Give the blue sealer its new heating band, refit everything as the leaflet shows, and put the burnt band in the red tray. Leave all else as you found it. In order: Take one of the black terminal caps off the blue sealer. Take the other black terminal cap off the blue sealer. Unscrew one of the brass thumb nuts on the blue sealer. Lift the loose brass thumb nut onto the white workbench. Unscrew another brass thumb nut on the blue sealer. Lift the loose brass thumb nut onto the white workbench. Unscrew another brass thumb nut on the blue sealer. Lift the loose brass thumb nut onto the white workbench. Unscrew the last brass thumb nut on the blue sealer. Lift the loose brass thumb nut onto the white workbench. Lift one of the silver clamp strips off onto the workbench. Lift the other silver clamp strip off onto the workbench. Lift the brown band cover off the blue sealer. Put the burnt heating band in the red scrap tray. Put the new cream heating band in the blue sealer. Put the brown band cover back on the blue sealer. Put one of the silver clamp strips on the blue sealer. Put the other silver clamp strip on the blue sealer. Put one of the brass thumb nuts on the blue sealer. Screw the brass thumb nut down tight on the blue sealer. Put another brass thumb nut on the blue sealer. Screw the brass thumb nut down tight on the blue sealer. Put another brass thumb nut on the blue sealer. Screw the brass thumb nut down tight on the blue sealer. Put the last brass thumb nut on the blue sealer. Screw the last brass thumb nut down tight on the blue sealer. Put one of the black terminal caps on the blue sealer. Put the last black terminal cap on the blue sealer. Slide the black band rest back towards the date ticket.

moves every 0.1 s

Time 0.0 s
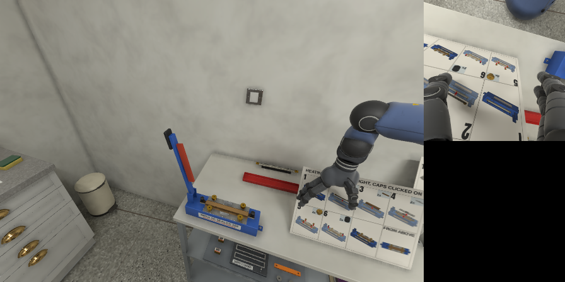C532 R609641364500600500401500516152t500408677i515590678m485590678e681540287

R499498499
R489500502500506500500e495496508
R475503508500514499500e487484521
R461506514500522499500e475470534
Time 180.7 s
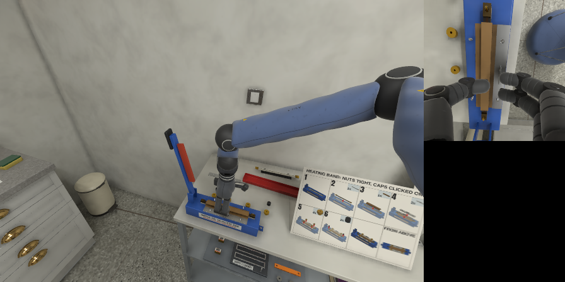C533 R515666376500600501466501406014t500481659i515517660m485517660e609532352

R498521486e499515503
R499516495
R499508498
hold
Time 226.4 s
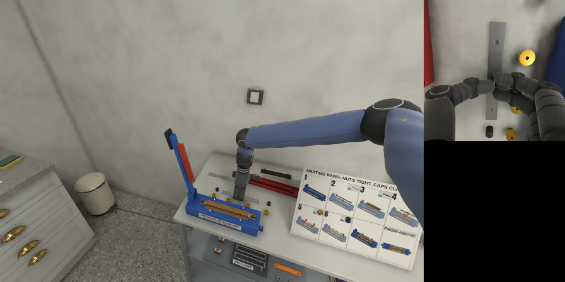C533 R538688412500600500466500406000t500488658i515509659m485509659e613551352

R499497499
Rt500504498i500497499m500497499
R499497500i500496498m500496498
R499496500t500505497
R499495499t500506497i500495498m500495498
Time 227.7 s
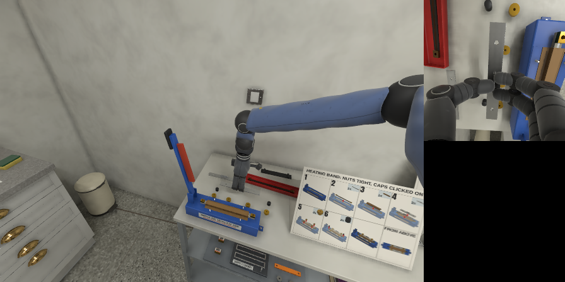C533 R533663405500600501466501406000t500489659i515508660m485508660e616535349

R473490456
R471496455
R471500454
R471501453e490504505
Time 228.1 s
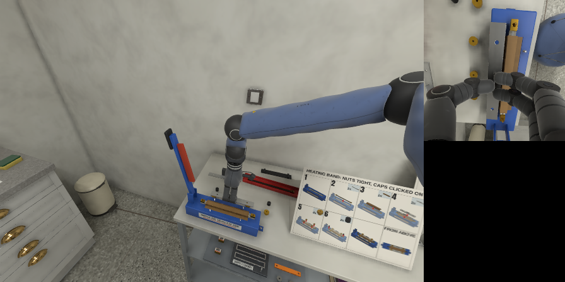C533 R522661385500600501466501406000t500489659i515508660m485508660e615535350

R477506462e488507506
R485514475e493512505
R492514488
R497507495
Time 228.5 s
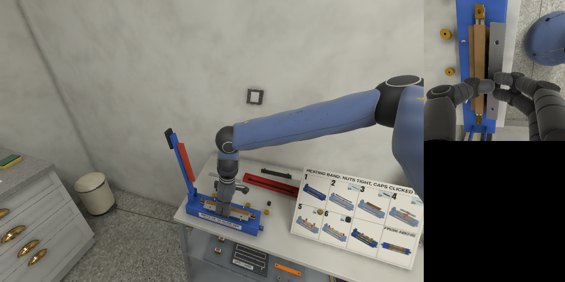C533 R515666374500600500466500406000t500489659i515508660m485508660e611537352

hold
hold
hold
R498501500500501500500
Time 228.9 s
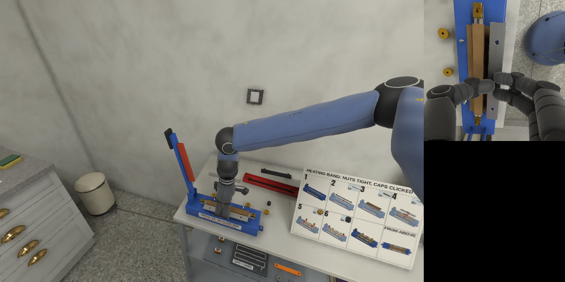C533 R515666373500600500466500406000t500489659i515508660m485508660e611538352

R499505501
R499507501
R499508500
R499506499
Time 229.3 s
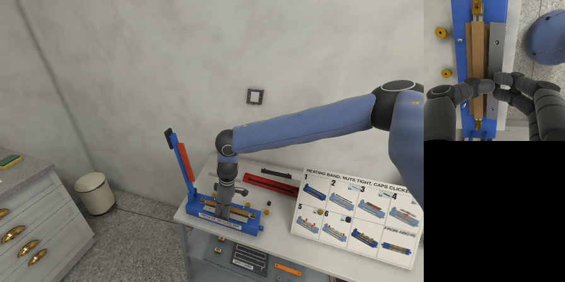C533 R515670374500600500465500406000t500489659i515508660m485508660e610540353

R499504499
hold
hold
hold
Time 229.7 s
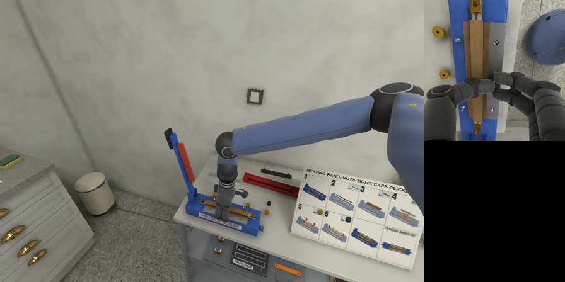C533 R515671374500600500465500406000t500489659i515508660m485508660e610541353

R499499499t500506496i500495497m500494497
Rt500502499i500498499m500498499
Rt500499500i500501500m500501500
Rt500498500i500502500m500502500
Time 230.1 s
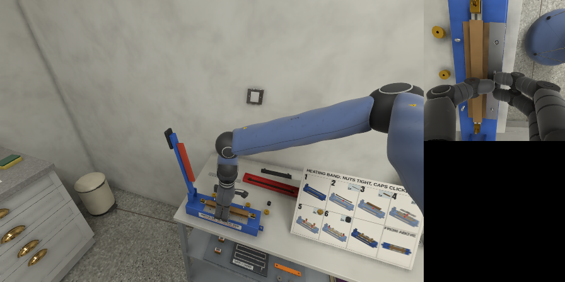C533 R515671374500600500465500406000t500489659i515508660m485508660e610541353

Rt500496500i500504500m500504500
Rt500492500i500509500m500509500
hold
Rt500496500
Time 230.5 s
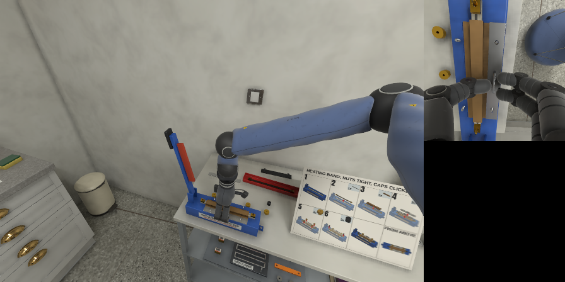C533 R515671374500600500465500406011t500482659i515516660m485516660e610541353

Ri500502500m500502500
hold
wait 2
R498497500
R499488503
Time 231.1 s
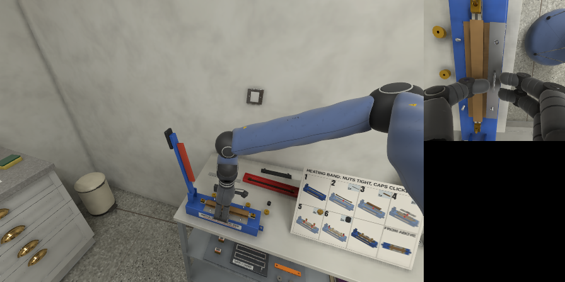C533 R515670374500600500465500406014t500481659i515518660m485518660e610541353

R500481510
R500485529
R501494548e489496504
R502499557e484498506
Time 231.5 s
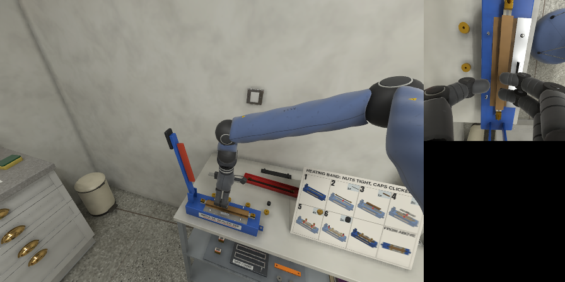C533 R515666390500600499465499406014t500481659i515518660m485518660e608538353

R503499559
R502498559
R502498557
R502498558e472504509
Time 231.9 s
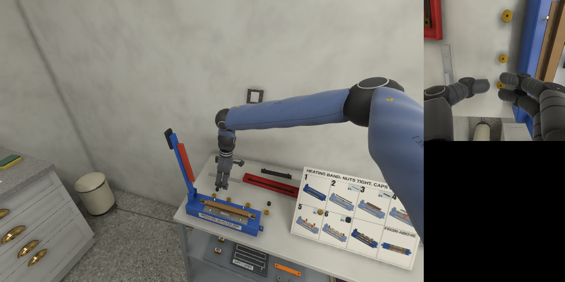C533 R517666416500600499465498406014t500481659i515518660m485518660e599539356

R503499559502499499500
R502498559
R502502556
R502516545
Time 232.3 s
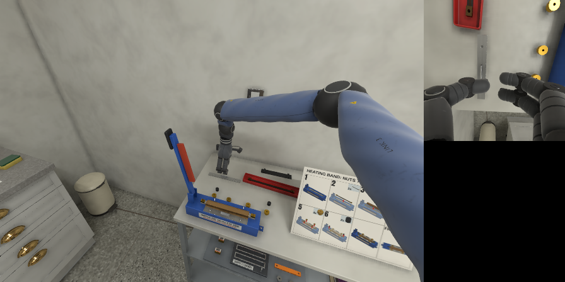C533 R519667442500600499466499406014t500481659i515517660m485517660e583542361

R501531531
R500538515
R499535504
R500522499
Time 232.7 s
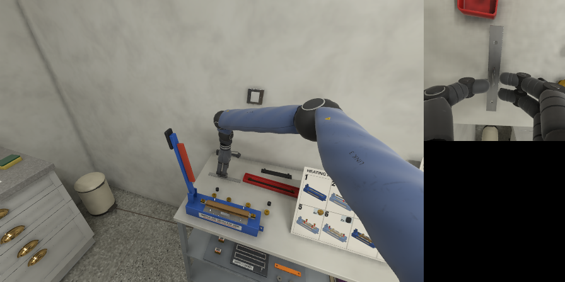C533 R519683448500600499466499406014t500481659i515517660m485517660e574554363

hold
hold
hold
R499508499e493508502
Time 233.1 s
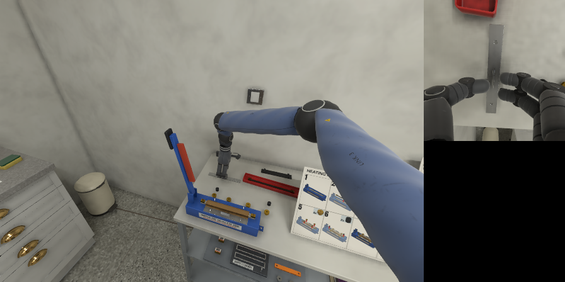C533 R519683448500600500466500406014t500481659i515517660m485517660e574555363

R499514500e490512502
R499510499
hold
hold
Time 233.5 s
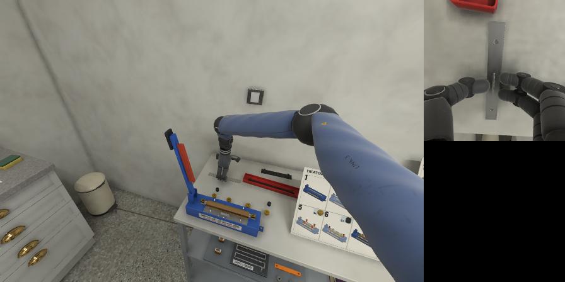C533 R519688448500600500466500406014t500481659i515517660m485517660e573558363

hold
Rt500505500i500495500m500496500
Rt500506500m500495500
Ri500495500m500495500
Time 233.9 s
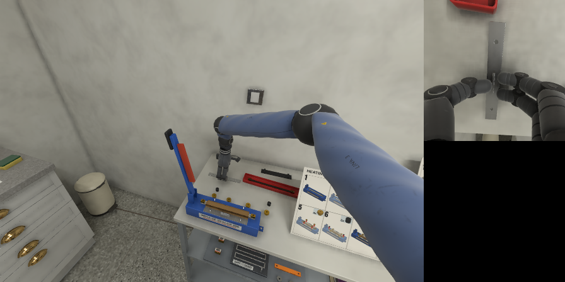C533 R519688448500600500466500406006t500485659i515514660m485514660e573558363

Rt500504500i500495500m500495500
Rt500504500i500495500m500495500
Ri500495500m500495500
Rt500501499i500499499m500499499
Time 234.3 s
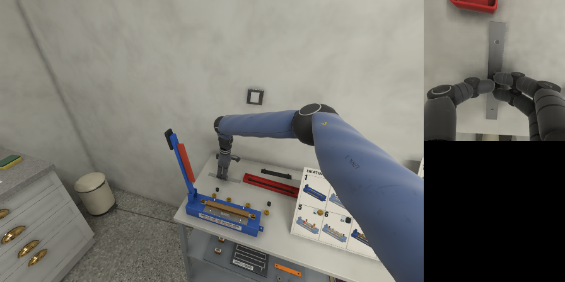C533 R519688448500600500466500406000t500489659i515509661m485509660e573558363

Rt500501497i500499498m500499498
hold
R499498499t500503498i500497499m500497499
R499497499t500504499
R499496499i500496499
Rt500505498m500496498
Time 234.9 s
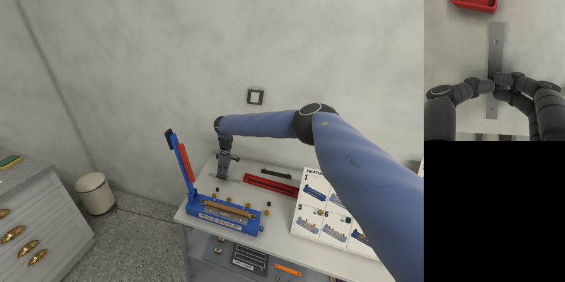C533 R519687448500600500466500406000t500489658i515509660m485509660e573557363

R499495499i500495497
R499493499t500506497m500495497
R499488499i500494497
R499480499
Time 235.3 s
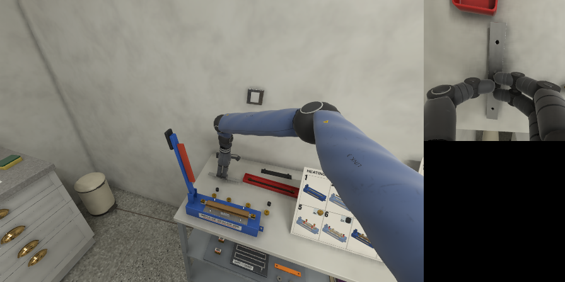C533 R519685448500600500466500406000t500489659i515509660m485509660e574556363

R500467499t500507495i500493496m500493496
R500457496
R500456484
R499461470t500508495i500492496e524472493
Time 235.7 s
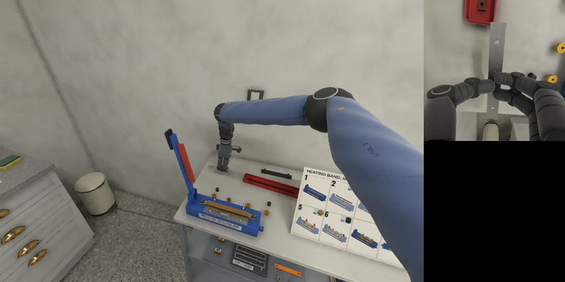C533 R519669445500600501466501406000t500489659i515509660m485509660e580545361

R500473457e532478491
R501486448e534488491
R500495445e533495491
R500499444e530497491
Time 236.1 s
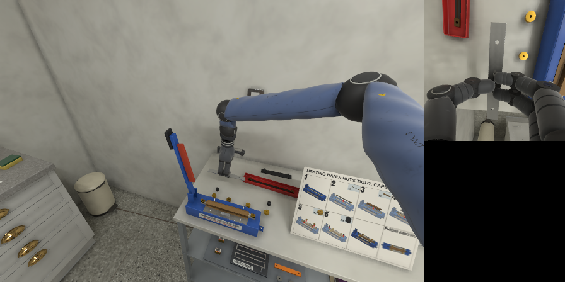C533 R520661424501600502466502406000t500489659i515508661m485509660e596536357

R500500444e528499491
R500500444e527501491
R500502443e523502492
R500504447e520503493
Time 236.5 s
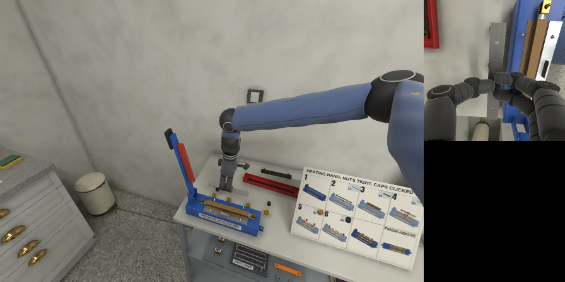C533 R520661400500600502466502406000t500489659i515508661m485508660e608534352

R499511461e512510497
R499517478e506513500
R499512491
R499503497
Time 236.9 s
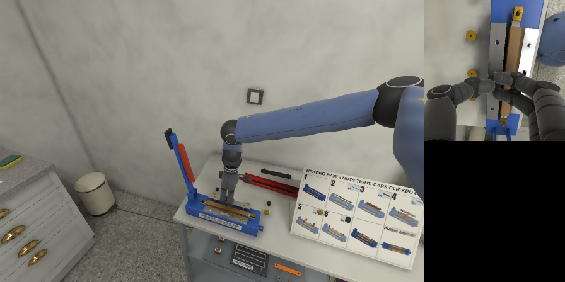C533 R520666389500600501466501406000t500489659i515508661m485508660e611537352

hold
hold
R498501500500501500500
R498505501
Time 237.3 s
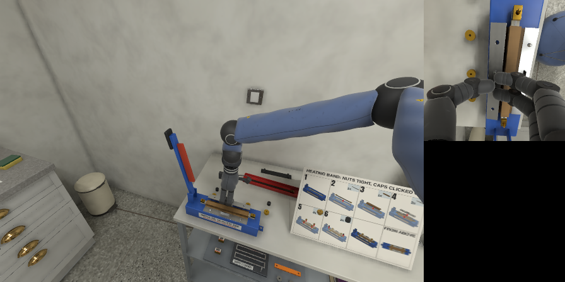C533 R520667389500600500466500406000t500489659i515508661m485508660e611538352

R498508501
R499508500
R499506499
R499504499
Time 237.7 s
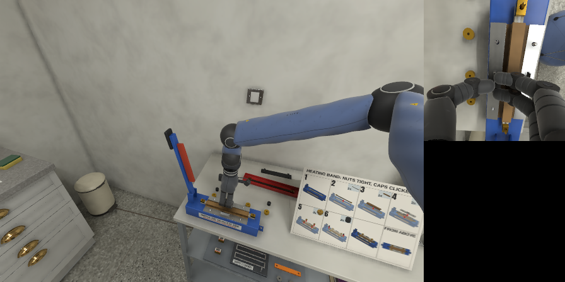C533 R520671389500600500465500406000t500489659i515508661m485508660e611541352

R499502499
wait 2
Rt500504497i500496497m500496498
Rt500499500i500499500m500499500
Rt500498500i500502500m500502500
Rt500497500i500503500m500503500
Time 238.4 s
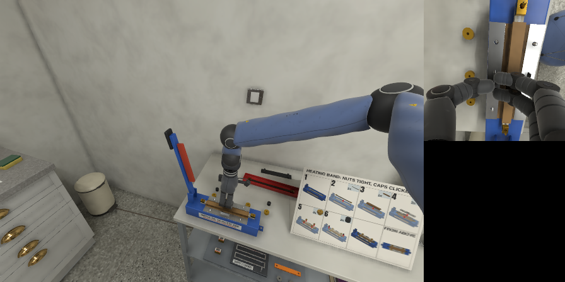C533 R520671389500600500465500406000t500489659i515508661m485508660e611541353

Rt500496500i500505500m500505500
Rt500492500i500509500m500508500
Rt500488500i500514500m500514500
R499498499
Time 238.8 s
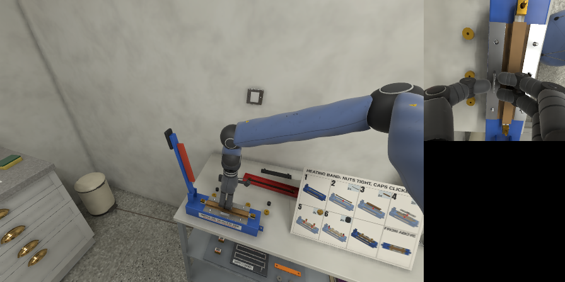C533 R520672389500600500465500406014t500480659i515517661m485517660e611541353

hold
Rm500503500
hold
hold
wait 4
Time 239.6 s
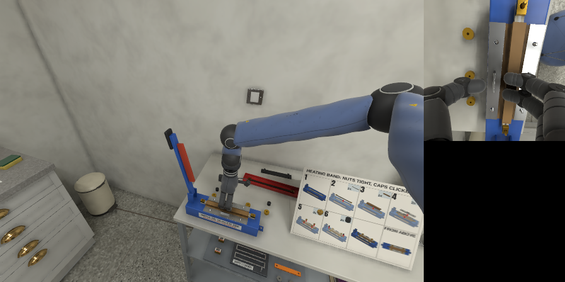C533 R520671389500600500465500406028t500474659i515525661m485525660e611541353

R499492499500504500500
R499482499500511500500
R500476506500522500500
R501475518500537500500e502497499
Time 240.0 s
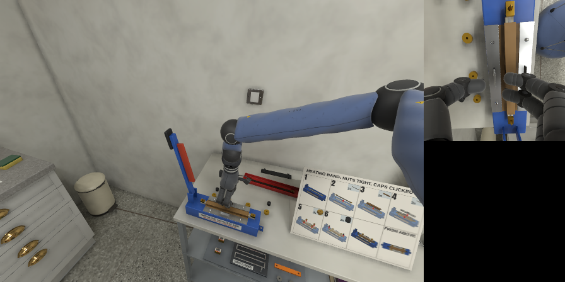C533 R520665390500600500449500414028t500474659i515525661m485525660e612539352

R503485528500547500500e497506502
R503502534500551500500e493517505
R503522528500551500500
R501536516501551500500
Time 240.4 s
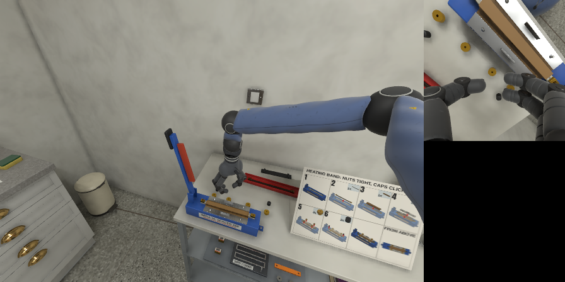C533 R522666404500600499404500473028t500474659i515525661m485525660e610546353

R500543505501547500500e496533504
R499539500501539500500
R499526498501526499500e495515503
R499513497501511500500
